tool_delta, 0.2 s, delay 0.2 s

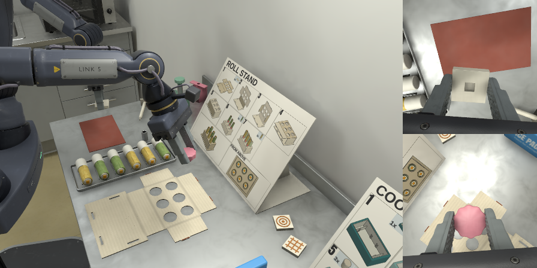R -35 517 650, 38 91 -15, -37 0 -93, 36. L -337 591 1017, 0 100 0, -19 0 98, 43. Base. Camera 1610, 0 58 82, 100 1 0

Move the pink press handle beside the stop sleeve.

R500500500500500500496 L507506558500500500494 B500500500
